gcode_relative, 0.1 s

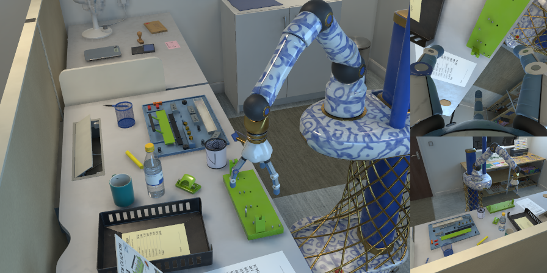R 479 278 218, -1 -1 -100, -100 1 1, 135, tips 0 -76 147, 65 38 147, -65 38 147. Base. Camera 826 1358 1106, -15 -83 -54, -97 22 -6

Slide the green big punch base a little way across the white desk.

G91 G1 X2.1 Y5.9 Z-18.0 A0.3 B-0.3 C0.5 S117.5
M100 (thumb) 0.0 3.3 -0.7
M100 (index) -3.1 -1.4 -0.7
M100 (middle) 3.2 -1.4 -0.7
